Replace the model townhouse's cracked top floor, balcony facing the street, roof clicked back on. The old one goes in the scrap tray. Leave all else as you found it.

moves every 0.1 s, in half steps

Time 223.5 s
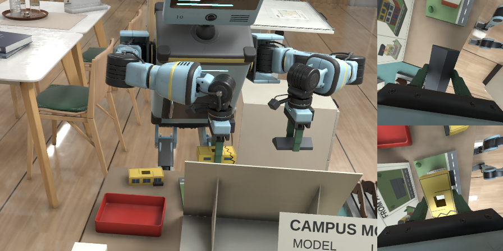C525 R529673562500600500490500599055e457617588 L587665571500600500489500599055e639620627

R468472481
R457482474500502500500
R446492466500504500500
R441496461500504500500
R435500458500504500500e459500504
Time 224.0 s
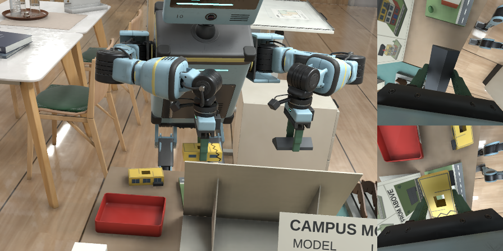C525 R517668554500600500492500600055e448616589 L587665571500600500489500599055e639620627

R431504458500504500500
R431504458500506500500
R431504460500506500500
R433508460500504500500
R433510458500504500500e471504506
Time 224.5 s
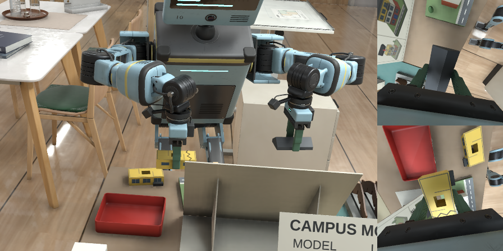C525 R498669543500600500496500600055e437618590 L587665571500600500489500599055e639620627

R435512458500506502500
R435514458498506502500
R435520458498506500500
R437524459500506500500
R443530463
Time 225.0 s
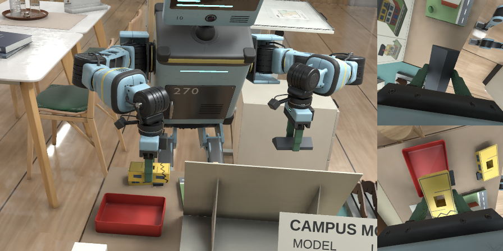C525 R481674532500600500502500600055e432621591 L587665571500600500489500599055e639621627

R450538468500504500500e490516503
R461544476
R470546484500504500500
R483546491
R492538497
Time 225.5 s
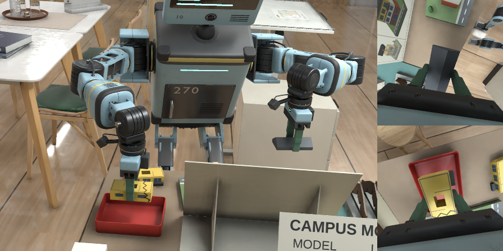C525 R471686526500600500504500600055e430627591 L587665571500600500489500599055e639620627

R498528502
R498520502
R500508502
hold
hold
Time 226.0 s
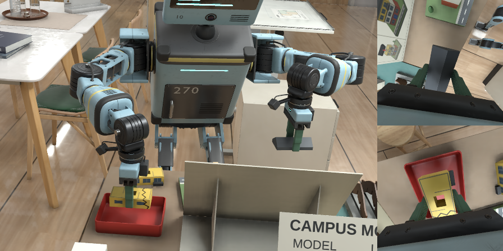C525 R471691527500600500504500600055e429629591 L587665571500600500489500599055e639620627

hold
R500506498
R500514498
R500522498
R502528498
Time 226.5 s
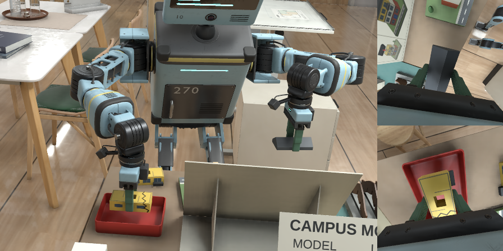C525 R471694526500600500504500600055e430631591 L587665571500600500489500599055e639620627

R502532500
R500532500e502508500
R500532500
R502528500
R502524502
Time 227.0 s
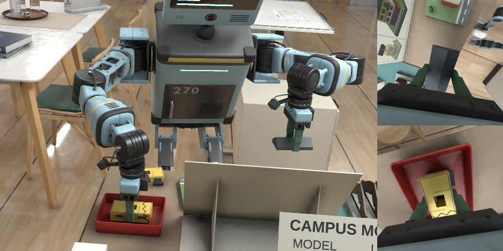C525 R471703526500600500504500600055e431634591 L587665571500600500489500599055e639620627

R500516500
R500510500
hold
hold
hold
R500498500500500500514
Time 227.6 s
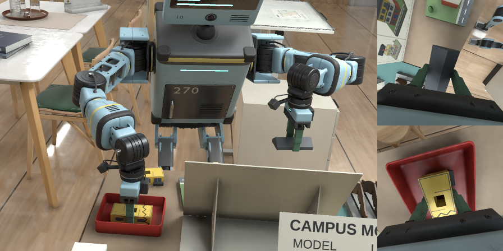C525 R471705526500600500504500600055e431636591 L587665571500600500489500599055e639620627

R500500500500500500512
R500500500
hold
hold
hold
R500488502
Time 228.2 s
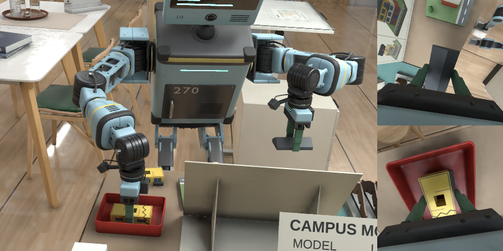C525 R471704526500600500504500600067e431636591 L587665571500600500489500599055e639620627

R498476502
R498462498
R500454498
R500450500500506500500
R497454504500512500500
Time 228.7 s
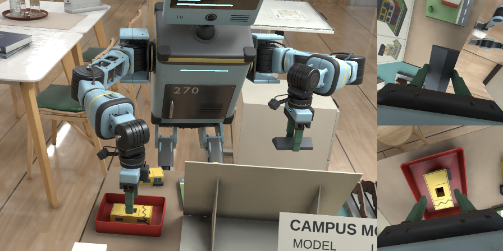C525 R471693526500600500507500600067e430631591 L587665571500600500489500599055e639620627

R499462508500524500500e489474504
R502472514500534500500 Le500494502
R501480518500538500500
R501484520500538500504
R501488522500538500500
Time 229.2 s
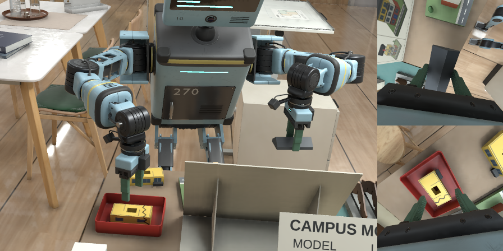C525 R471687531500600500538500592071e426627593 L587665571500600500489500599055e639620627

R504492525500538500500
R502494527500540500500
R500494526502540500500e482490510
R500494526502538500500
R504496527500538500504
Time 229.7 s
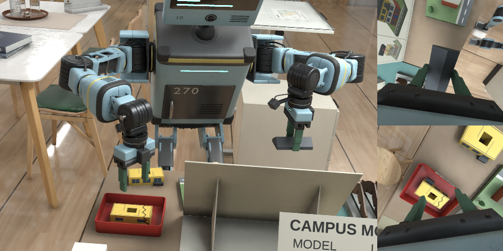C525 R472685538500600500569500572071e421624595 L587665571500600500489500599055e639619628

R504500527500538500500
R504498525500538498500
R504498527500538498500e487490506
R504500527500538500500
R502500527502538500500
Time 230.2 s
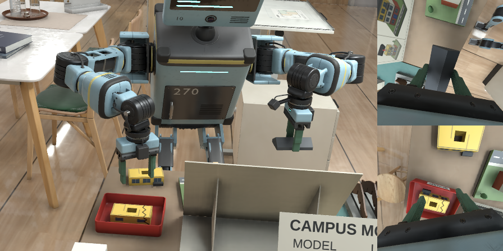C525 R473685545500600499590500543075e417623597 L587665571500600500489500599055e639620627

R502500527502540500504
R502500525500540500500
R502500525500538500500
R502500527500538500500
R502500529500538500500e489490508
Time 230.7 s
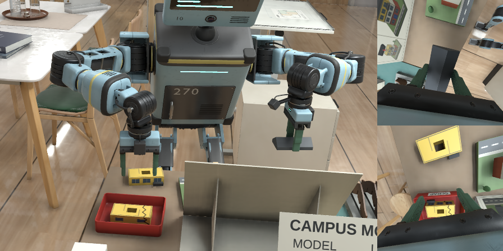C525 R474685552500600500600500508079e413623599 L587665571500600500489500599055e639619627

R502500529500538500500
R502500527500538500500
R502504527502538500500
R502502525500538498505
R502502527500538498500
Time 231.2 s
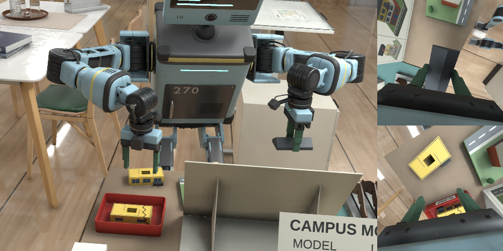C525 R474685559500600500596500472084e410621601 L587665571500600500489500599055e639619628

R502504527500540500503
R504502527500538500500e495492505
R504502527500538500500
R502502527500538500500
R502504527502538500500
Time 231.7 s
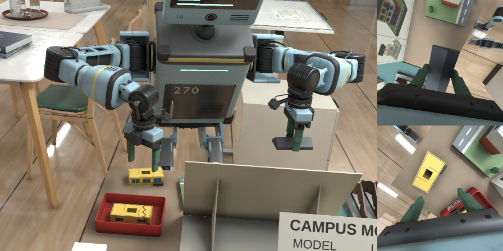C525 R475686567500600500579500439083e408621603 L587665571500600500489500599055e639619628

R504504525502538500500
R504506525500538500500
R504508527500538500500
R502510527500540500500e493498505
R500512524500540500500 Le500508498
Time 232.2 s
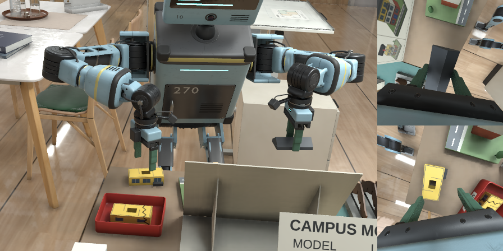C525 R476688574500600500552500415083e406621604 L587665571500600500489500599055e639619628

R501512520500538500500
R501510518500538500500
R501508518500536500500
R502508516500530500500
R502506512500522500500
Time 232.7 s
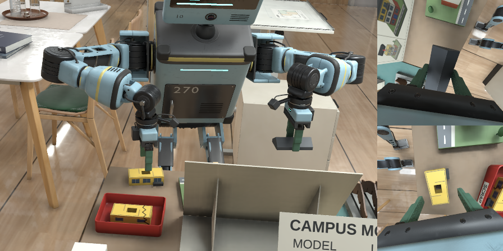C525 R476690579500600500523500403083e405622605 L587665571500600500489500599055e639620627

R501504508500514500500
R499504506500508500500
hold
hold
hold
R500506500500500500503
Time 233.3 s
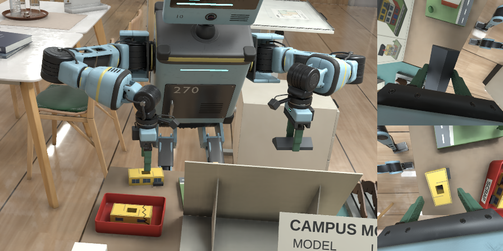C525 R476691580500600500517500402083e405622605 L587665571500600500489500599055e639620627

R500516500500500498494
R500526502e500504498
R498530502502500500496
R500532502
R502534500500502500496
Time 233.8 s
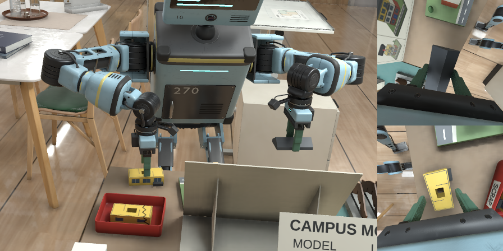C525 R476698580500600501517501402073e405624604 L587665571500600500489500599055e639620627

R502534502
R502532502
R500524502
R500518500
hold
